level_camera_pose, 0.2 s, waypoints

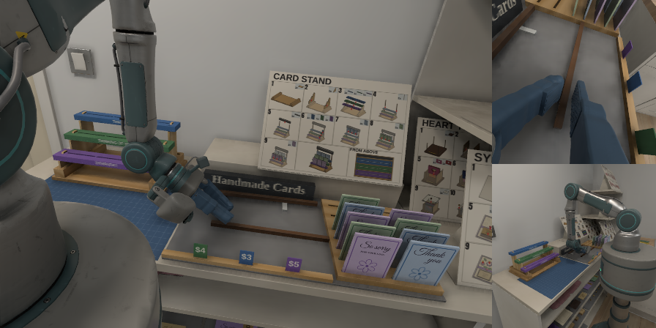R -14 429 563, 81 58 -10, -12 0 -99, 16. Base. Camera 478, 4 45 89, 100 -8 0
R496607391581558490488500401016 B500500500

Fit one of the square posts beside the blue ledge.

R497608391581558490488500401016
